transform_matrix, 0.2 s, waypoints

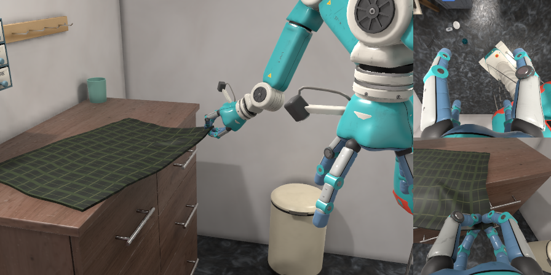R 188 -758 836, 39 -73 -55, -82 0 -58, 3, tips 0 -9 119, 8 0 118, 0 8 118, -7 0 118. L 418 -27 1006, 0 0 -100, 0 -100 0, 126, tips 0 73 123, 73 0 123, 0 -73 123, -73 0 123. Camera 807 260 1249, -48 -80 -35, -86 51 0
right matrix: -0.425 -0.815 0.393 0.188 -0.679 0.001 -0.734 -0.758 0.598 -0.579 -0.554 0.836; gripper: 0.003; thumb: 0.000 -0.009 0.119; index: 0.008 0.000 0.118; middle: 0.000 0.008 0.118; ring: -0.007 0.000 0.118
left matrix: 1.000 0.000 -0.002 0.418 0.000 -1.000 0.001 -0.027 -0.002 -0.001 -1.000 1.006; gripper: 0.126; thumb: 0.000 0.073 0.123; index: 0.073 0.000 0.123; middle: 0.000 -0.073 0.123; ring: -0.073 0.000 0.123

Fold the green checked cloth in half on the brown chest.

right matrix: -0.460 -0.821 0.339 0.177 -0.672 0.071 -0.737 -0.727 0.581 -0.567 -0.584 0.838; gripper: 0.000; thumb: 0.000 0.010 0.104; index: -0.020 0.000 0.094; middle: 0.000 -0.020 0.095; ring: 0.019 0.000 0.095
left matrix: 1.000 0.000 -0.001 0.418 0.000 -1.000 0.000 -0.027 -0.001 0.000 -1.000 1.006
